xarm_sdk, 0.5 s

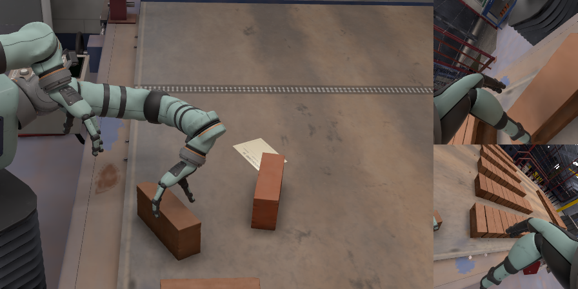R 461 84 389, 0 0 -100, 100 0 0, 81, tips 13 -10 103, 18 89 104, 3 89 105. L 515 295 129, 16 -5 -99, 26 97 -1, 81, tips 13 10 103, 18 -89 104, 3 -90 105. Camera 1376 -596 1111, -53 65 -54, 75 66 4
right.set_servo_cartesian([460.6, 83.7, 388.8, -179.8, 0.1, 90.1])
right.set_gripper_position(850)
right.move_thumb(12.6, -10.2, 103.3)
right.move_index(17.8, 89.0, 104.3)
right.move_middle(3.4, 89.5, 105.3)
left.set_servo_cartesian([514.6, 295.0, 128.9, -179.7, 9.9, 165.2])
left.set_gripper_position(850)
left.move_thumb(12.7, 10.3, 103.3)
left.move_index(17.8, -89.0, 104.3)
left.move_middle(3.5, -89.5, 105.2)

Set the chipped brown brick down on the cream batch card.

right.set_servo_cartesian([459.4, 83.9, 389.3, -179.9, 0.1, 90.1])
left.set_servo_cartesian([469.6, 315.5, 104.3, -178.1, 9.2, 165.3])
